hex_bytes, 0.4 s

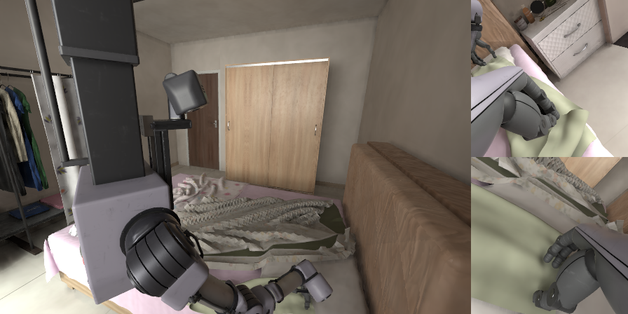R 317 823 679, 1 100 4, 22 -4 97, 45, tips 15 17 125, 23 77 125, 5 77 125, -13 77 122, -34 78 110. L -184 835 746, 0 100 -7, -84 4 54, 0, tips 14 -46 122, 21 -51 125, 5 -49 124, -11 -51 122, -29 -52 109. Base. Camera 1380, 0 25 97, 100 -1 0

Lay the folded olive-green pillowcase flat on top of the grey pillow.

8077FC82A8008008008388008008007FE81180A800800800800800800800800800800800800800800800FFF800800800800800800800800800800800800800800800800800800
